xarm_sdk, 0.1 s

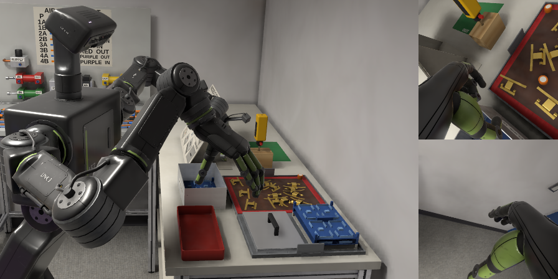R 461 -169 363, 0 0 -100, 100 0 0, 96, tips 15 -12 123, 21 106 124, 4 106 125, -13 107 122, -28 104 102. L 320 586 121, 4 -11 -99, -11 -99 10, 36, tips 16 -11 116, 16 -80 111, 6 -43 75, -10 -40 66, -21 -39 59. Base. Camera 612 -1026 754, -21 92 -33, 97 24 5
right.set_servo_cartesian([461.3, -169.4, 363.2, -179.9, 0.1, 90.0])
right.set_gripper_position(850)
right.move_thumb(15.0, -12.0, 123.1)
right.move_index(21.1, 105.6, 124.2)
right.move_middle(4.0, 106.2, 125.3)
right.move_ring(-12.5, 106.7, 121.6)
right.move_little(-28.1, 104.4, 102.2)
left.set_servo_cartesian([320.4, 586.0, 121.1, 174.0, -3.0, -5.9])
left.set_gripper_position(316)
left.move_thumb(16.0, -10.9, 116.0)
left.move_index(15.5, -79.6, 111.4)
left.move_middle(6.1, -43.5, 74.5)
left.move_ring(-9.8, -40.0, 66.1)
left.move_little(-20.9, -39.5, 59.2)
base.move(0.0, 0.0, 0.0)

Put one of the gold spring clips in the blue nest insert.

right.set_servo_cartesian([461.5, -169.4, 363.1, -179.9, 0.1, 90.0])
right.move_thumb(14.9, -11.9, 123.1)
left.set_servo_cartesian([338.2, 616.0, 118.5, 178.3, -5.2, 12.8])
left.set_gripper_position(209)
left.move_thumb(17.0, -21.9, 106.0)
left.move_index(16.5, -71.6, 107.4)
left.move_middle(6.1, -43.5, 74.9)
left.move_ring(-9.8, -40.0, 65.9)
left.move_little(-20.7, -39.5, 59.3)
base.move(0.0, -0.1, 0.0)
